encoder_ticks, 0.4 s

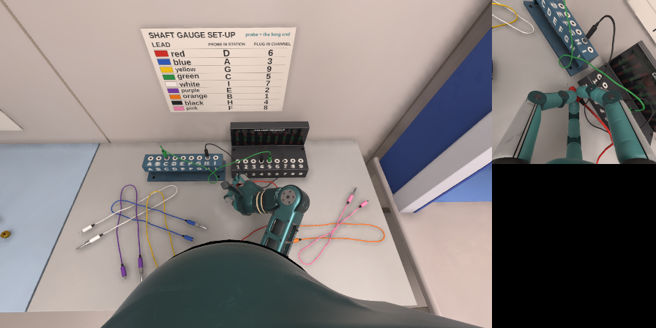R joints 37 1 113 65 -114 38, 461 -50 971, 74 26 -62, 38 -93 6, 4, tips 0 -4 146, 11 7 151, -12 7 151. Torso joints 752. Base. Camera 100 -14 1635, 55 -11 -83, -20 -98 0
2467,2059,3328,2792,756,2485,4,0,-4,146,11,7,151,-12,7,151,752,0,0,2048

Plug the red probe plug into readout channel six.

2559,2071,3355,2709,753,2182,0,0,-4,146,-3,-2,142,3,-2,142,752,0,0,2048
